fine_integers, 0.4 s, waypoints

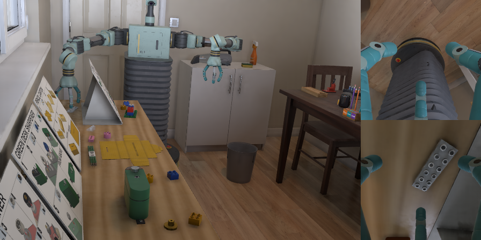R 603 -448 45, -1 0 -100, 21 98 0, 112, tips 0 -65 147, 55 32 147, -55 32 147. L 331 394 156, 0 0 -100, 99 -11 0, 76, tips 0 46 147, 39 -23 147, -40 -23 146. Base. Camera 2674 -160 598, -95 15 -29, 13 99 7
60283,-44771,4512,-3334,-31179,0,11218,0,-6523,14666,5480,3151,14665,-5531,3189,14680,33126,39436,15615,-23390,-20928,-11,7580,0,4621,14673,3929,-2274,14697,-3993,-2301,14633,0,0,0

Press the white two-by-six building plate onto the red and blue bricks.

59997,-43900,4079,-3334,-31184,10,8139,0,-5434,14668,3812,2166,14516,-3892,2212,14628,33152,39451,15598,-23390,-20928,-2,7642,0,4573,14674,3954,-2300,14701,-3927,-2246,14696,-2,-1,1
